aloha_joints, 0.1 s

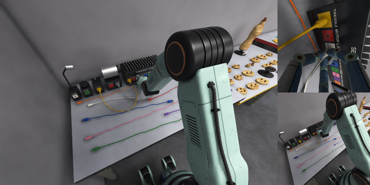R joints 3 25 118 4 -32 37, 612 -45 47, 85 -9 -52, 34 -66 67, 7, tips 0 -8 145, 15 9 147, -8 5 148. Torso joints 165. Base. Camera 52 181 593, 62 -24 -75, -37 -93 0
[0.054, 0.435, 2.052, 0.071, -0.559, 0.650, 0.05, 0.000, -0.008, 0.145, 0.015, 0.009, 0.147, -0.008, 0.005, 0.148, 0.165, 0.000, 0.000, 0.000]

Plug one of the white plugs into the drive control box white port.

[0.053, 0.443, 2.035, 0.069, -0.553, 0.651, 0.00, 0.000, -0.004, 0.144, 0.015, 0.009, 0.147, -0.003, 0.000, 0.144, 0.165, 0.000, 0.000, 0.000]
